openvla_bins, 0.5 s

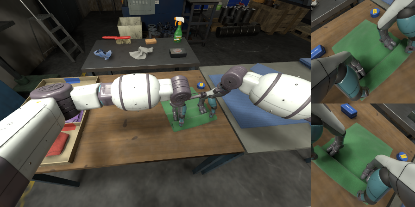R 303 55 692, 12 91 40, -40 -33 86, 38, tips 22 29 153, 30 87 154, 6 88 154. L 134 96 658, 12 91 40, 6 40 -92, 36, tips 22 -31 153, 30 -86 154, 6 -88 155. Base. Head -6 50. Camera 1407, 0 -64 -77

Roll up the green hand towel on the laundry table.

129 129 127 133 127 129 82 128 128 128 128 128 128 128 128 128 128 129 127 133 127 129 84 128 128 128 128 128 128 128 128 128 128 128 128 128 128
